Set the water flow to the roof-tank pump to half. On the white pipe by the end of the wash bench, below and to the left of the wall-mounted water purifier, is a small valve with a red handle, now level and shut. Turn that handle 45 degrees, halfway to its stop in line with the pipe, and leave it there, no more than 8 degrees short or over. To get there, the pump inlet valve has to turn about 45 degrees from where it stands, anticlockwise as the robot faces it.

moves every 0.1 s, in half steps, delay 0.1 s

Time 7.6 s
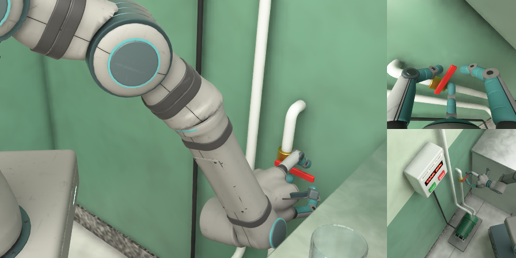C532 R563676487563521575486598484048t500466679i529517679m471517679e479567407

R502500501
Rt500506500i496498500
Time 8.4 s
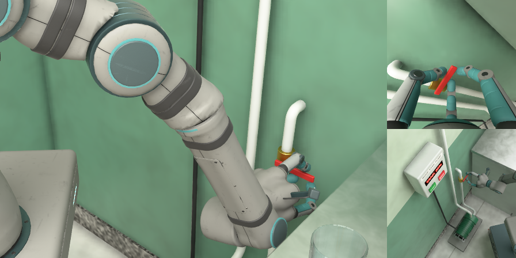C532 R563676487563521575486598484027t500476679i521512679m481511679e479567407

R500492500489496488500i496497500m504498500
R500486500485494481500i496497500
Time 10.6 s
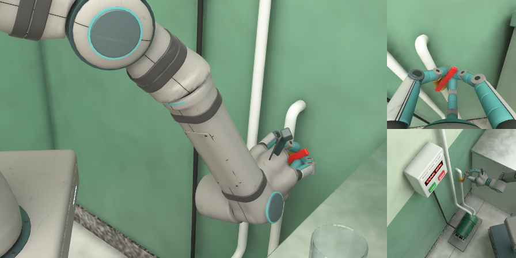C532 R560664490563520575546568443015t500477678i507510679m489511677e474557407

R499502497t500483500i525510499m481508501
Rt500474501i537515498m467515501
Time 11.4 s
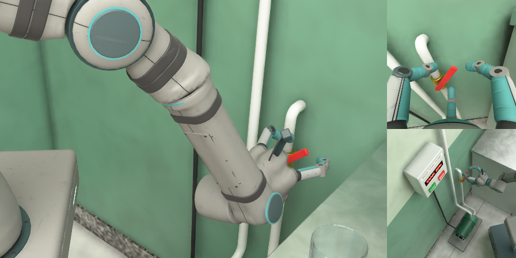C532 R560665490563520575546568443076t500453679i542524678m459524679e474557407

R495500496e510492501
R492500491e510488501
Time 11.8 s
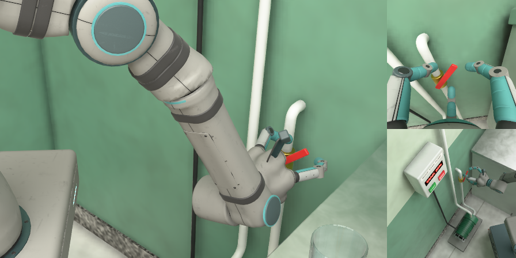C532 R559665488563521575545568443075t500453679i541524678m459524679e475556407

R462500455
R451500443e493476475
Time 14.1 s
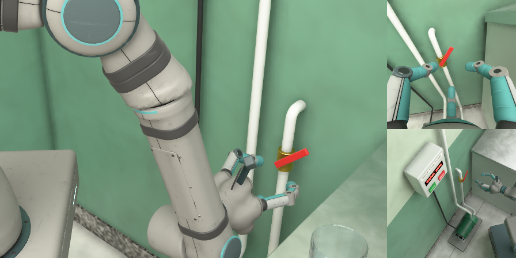C532 R541665467563521575546568443075t500453679i541524678m459524679e472549397

done
